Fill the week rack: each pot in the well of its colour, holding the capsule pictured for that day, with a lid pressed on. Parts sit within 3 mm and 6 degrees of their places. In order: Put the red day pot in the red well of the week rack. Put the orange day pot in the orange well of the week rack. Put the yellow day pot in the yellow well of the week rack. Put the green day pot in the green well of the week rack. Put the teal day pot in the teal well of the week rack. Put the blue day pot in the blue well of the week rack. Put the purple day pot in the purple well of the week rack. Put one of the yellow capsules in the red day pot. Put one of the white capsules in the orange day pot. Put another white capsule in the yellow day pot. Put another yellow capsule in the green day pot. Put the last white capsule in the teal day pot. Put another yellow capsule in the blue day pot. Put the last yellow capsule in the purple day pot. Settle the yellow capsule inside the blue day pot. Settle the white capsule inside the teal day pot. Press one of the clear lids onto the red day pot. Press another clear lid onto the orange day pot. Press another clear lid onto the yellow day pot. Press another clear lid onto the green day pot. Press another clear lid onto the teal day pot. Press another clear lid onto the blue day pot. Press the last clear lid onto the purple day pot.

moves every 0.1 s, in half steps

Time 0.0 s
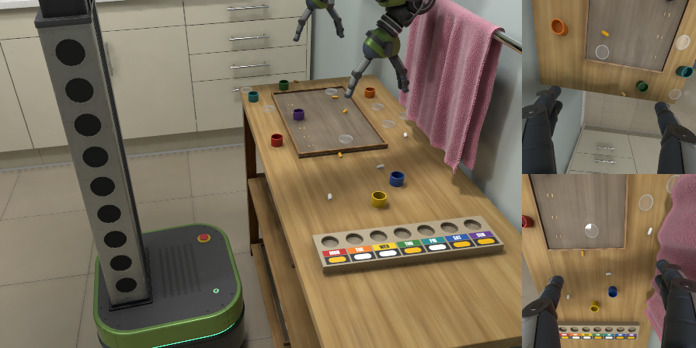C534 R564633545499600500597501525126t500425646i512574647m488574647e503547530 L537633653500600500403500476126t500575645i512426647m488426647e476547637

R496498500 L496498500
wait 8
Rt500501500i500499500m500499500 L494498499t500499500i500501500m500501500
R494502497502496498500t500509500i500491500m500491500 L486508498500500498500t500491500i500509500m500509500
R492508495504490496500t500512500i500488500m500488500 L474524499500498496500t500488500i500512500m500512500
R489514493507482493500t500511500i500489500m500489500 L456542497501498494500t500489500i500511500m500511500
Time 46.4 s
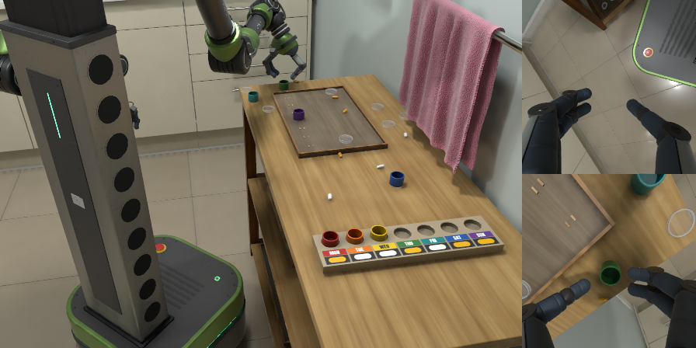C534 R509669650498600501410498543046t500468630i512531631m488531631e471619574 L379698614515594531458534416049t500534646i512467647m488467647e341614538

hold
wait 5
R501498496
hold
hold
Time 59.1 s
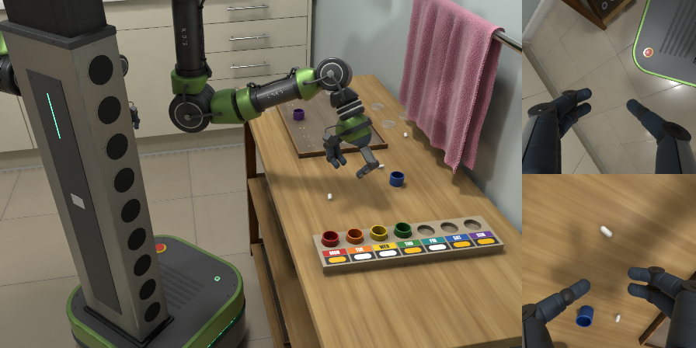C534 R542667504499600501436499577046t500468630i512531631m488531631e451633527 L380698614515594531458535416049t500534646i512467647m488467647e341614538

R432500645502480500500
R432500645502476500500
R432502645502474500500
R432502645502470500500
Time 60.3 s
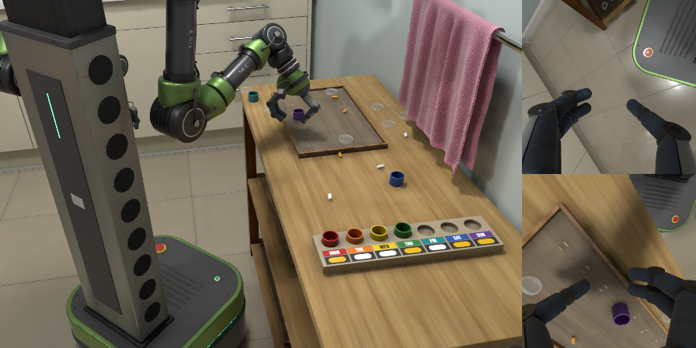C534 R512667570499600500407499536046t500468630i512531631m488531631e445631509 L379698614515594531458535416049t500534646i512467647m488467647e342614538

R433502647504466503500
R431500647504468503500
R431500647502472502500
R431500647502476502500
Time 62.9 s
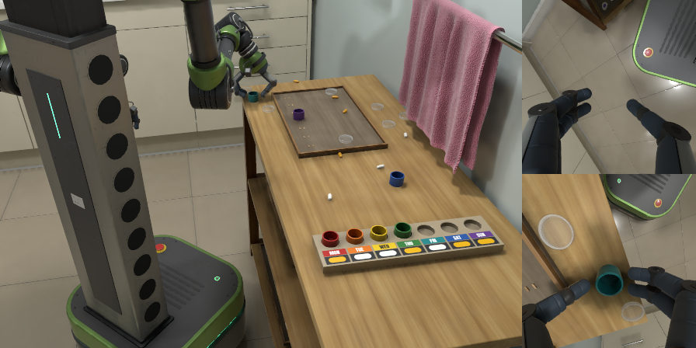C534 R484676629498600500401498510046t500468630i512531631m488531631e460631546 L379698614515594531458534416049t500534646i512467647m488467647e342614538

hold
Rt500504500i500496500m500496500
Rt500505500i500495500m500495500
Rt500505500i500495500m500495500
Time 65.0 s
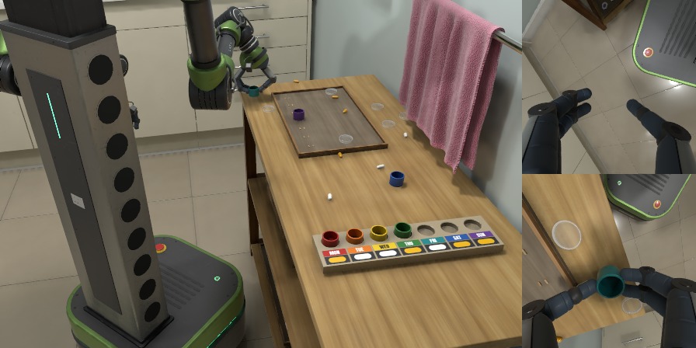C534 R485672628498600500401498510026t500479628i512522630m488521630e460632545 L379698614515594531458534416049t500534646i512467647m488467647e342614538

R546458416500502500500
R558470392500506500500
R567478375500512500500
R573486364500516498500
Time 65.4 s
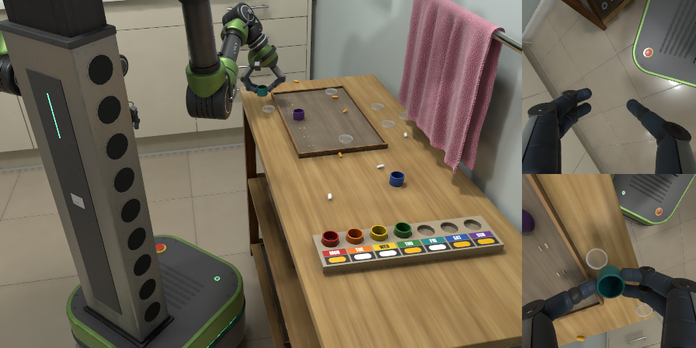C534 R493665614497600501401497512026t500479628i512522630m488521630e460633535 L379698614515594531458534416049t500534646i512467647m488467647e342614538

R576490360500518498500
R576494358498522498500
R576494358498524500500
R576494356498528500500
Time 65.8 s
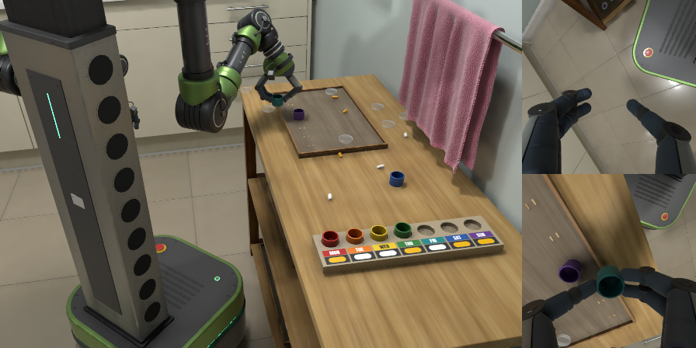C534 R503664595498600501402497521026t500479628i512522630m488521630e456633521 L379698614515594531458534416049t500534646i512467647m488467647e342614538

R576494356498532500500
R574496356498534498500
R574496356498536498500
R574498358498538498500
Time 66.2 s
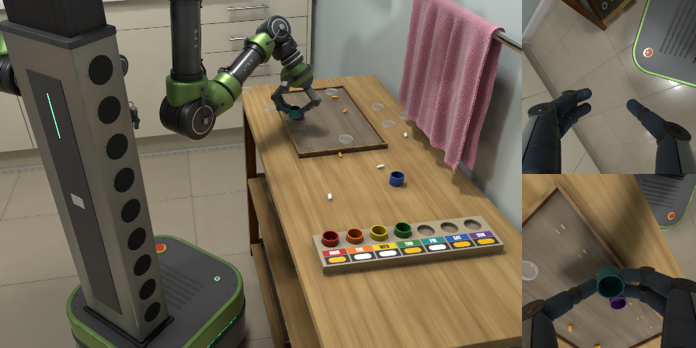C534 R515664573497600502407497536026t500479628i512521630m488521630e448632514 L379698614515594531458535416049t500534646i512467647m488467647e342614538

R576498358498538500500
R576500358496538499500
R576500356496538499500
R576500358496536497500
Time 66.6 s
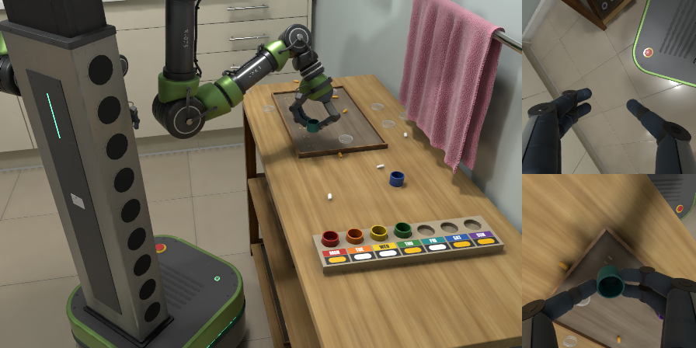C534 R528663549497600502417497556026t500479628i512521630m488521630e443632517 L379698614515594531458535416049t500534646i512467647m488467647e342614538

R578500359498534498500
R578500359498530498500
R578500359498528500500
R578500357496524499500
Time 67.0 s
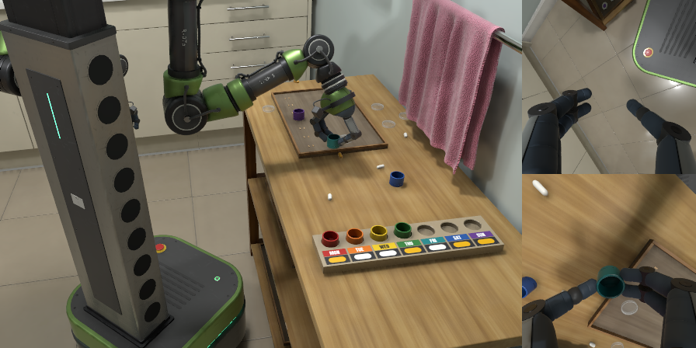C534 R539663528498600502428497569026t500479628i512521630m488521630e447633524 L379698614515594531458535416049t500534646i512467647m488467647e342614538

R580500357496522499500
R580500355498518500500t500504499m500495498
R580500355498516498500
R579500355498512498500
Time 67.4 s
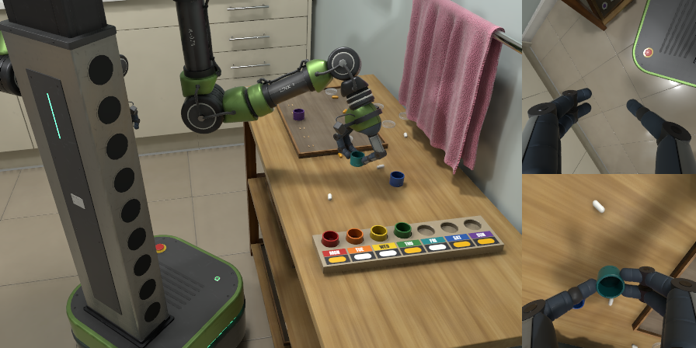C534 R550664509498600502435497576026t500478629i512521630m488521630e459634526 L380698614515594531458535416049t500534646i512467647m488467647e342614538

R579500355498510498500
R578500357
R580500357
R580502357
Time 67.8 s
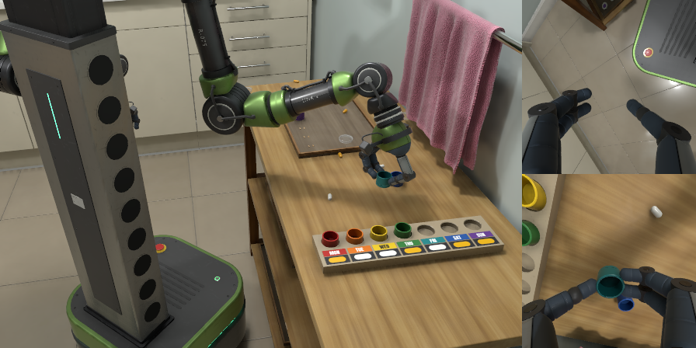C534 R563664485498600502439497579026t500478629i512521630m488521630e474632521 L380698614515594531458535416049t500534646i512467647m488467647e342614538

R580504359
R572506370
R563508387498498498500
R549508411
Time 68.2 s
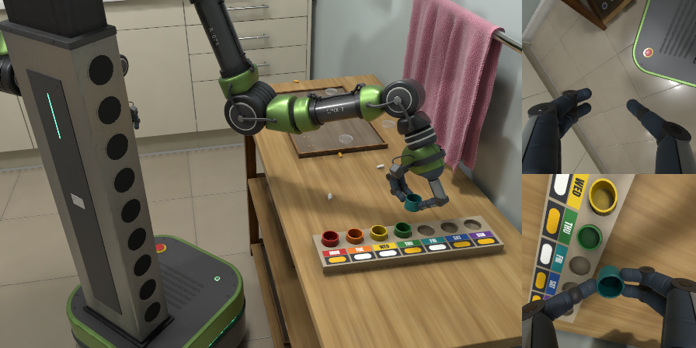C534 R574665465498600502439497579026t500478629i512521630m488521630e488628512 L380698613515594531458535416049t500534646i512467647m488467647e342614538

R537506433498496498500
R523504459
hold
hold
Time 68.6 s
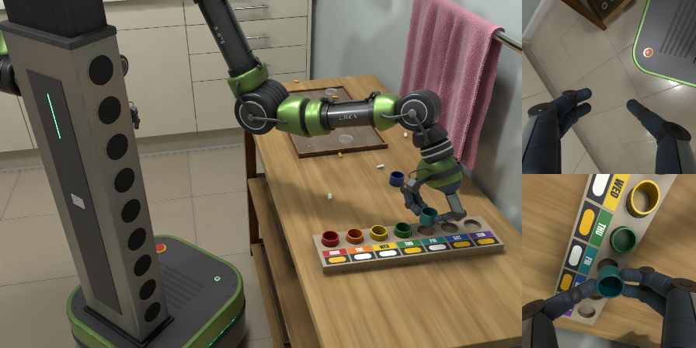C534 R579666456499600502437498578026t500478629i512521630m488521630e493625508 L380698613515594531458535416049t500534646i512467647m488467647e342614538

hold
hold
R498510500502500498500
R496522499505500497500
R494530499
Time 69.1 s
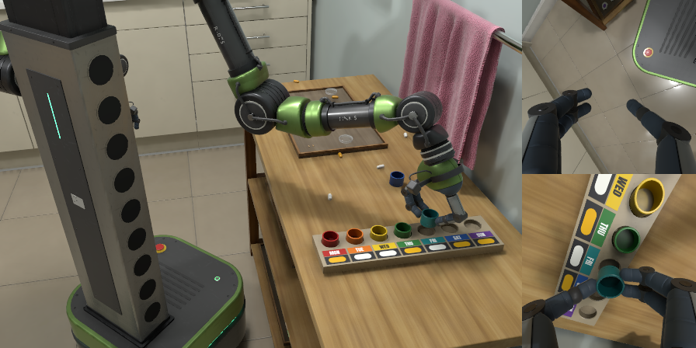C534 R579668456499600503437497578026t500478629i512521630m488521630e493625508 L380698614515594531458535416049t500534646i512467647m488467647e342614538

R496530499504500499500
R496526499
R498524500
R498518500
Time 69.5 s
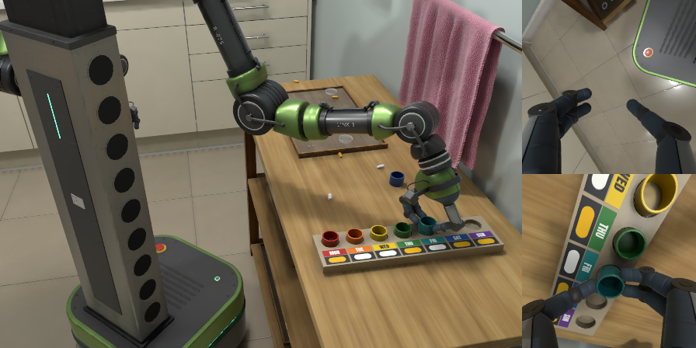C534 R579672456500600505437496578026t500478629i512521630m488521630e492625507 L380698613515594531458535416049t500534646i512467647m488467647e342614538

R498516502t500504499i500497499m500496498
Rt500501500i500499500m500498499
R498506500t500499500i500501500m500501500
Rt500497500i500502500m500502500
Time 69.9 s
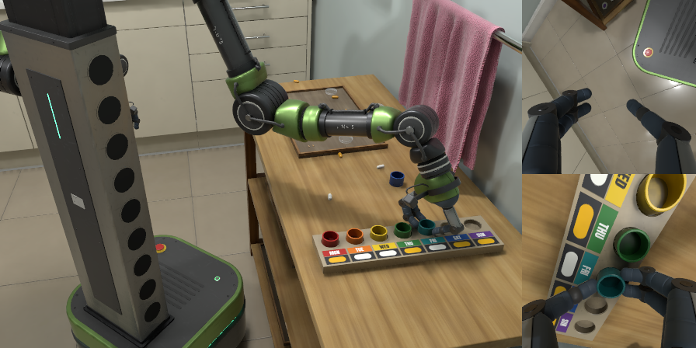C534 R579674456500600504437496578026t500479629i512522630m488522630e492625508 L380698614515594531458535416049t500534646i512467647m488467647e342614538

Rt500495501i500503500m500503500
Rt500494501i500504500m500504500
Rt500489501i500508500m500508500
Rt500489501i500506500
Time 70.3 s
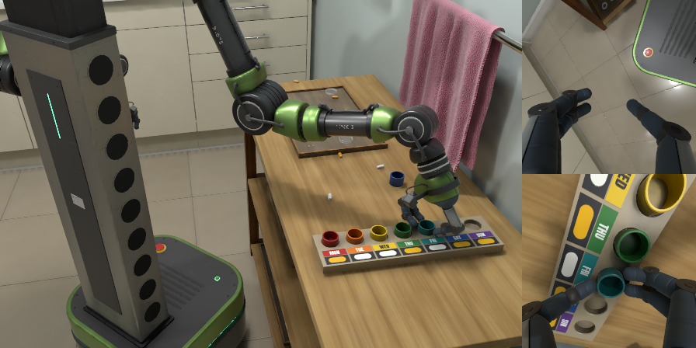C534 R578674456500600504437497578033t500475628i512526630m488525631e492625508 L380698614515594531458535416049t500534646i512467647m488467647e342614538

Rt500489501m500504500
hold
Rt500494502
Rt500496502
R498500502t500497502
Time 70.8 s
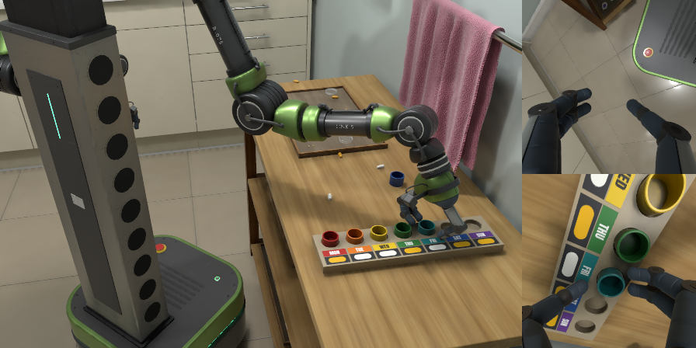C534 R578674456500600504437497578049t500465629i512531630m488531631e492625508 L380698614515594531458535416049t500534646i512467647m488467647e342614538

Rt500498502
Rt500499502
hold
Rt500500501
Rt500500501
Rt500501501
R498502502
R498496502t500501500
R497490504t500502500
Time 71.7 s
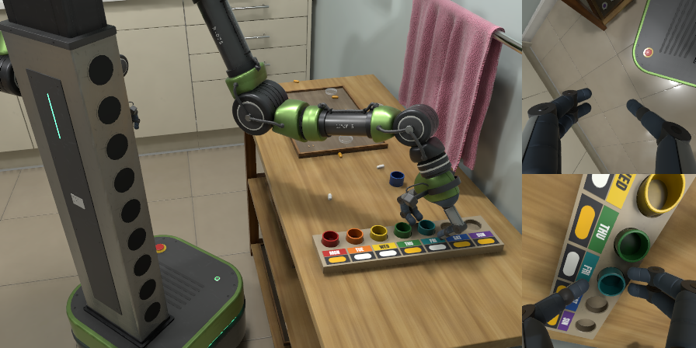C534 R579673456500600504437497578048t500466630i512531630m488531631e492625508 L380698613515594531458535416049t500534646i512467647m488467647e342614538

R499480516
R501472531500498500500
R505474558t500501499
R509484583498496500500
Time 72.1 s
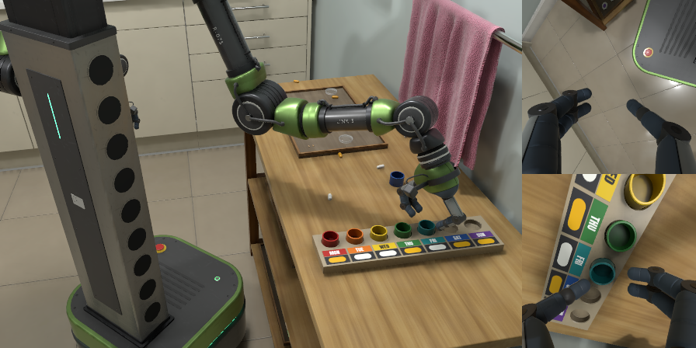C534 R579670461500600504437497577046t500468630i512531630m488531631e491626509 L380698613515594531458535416049t500534646i512467647m488467647e342614538

R511492607498494502500
R514496624498492502500
R515496634500490502500
R512494636500490500500
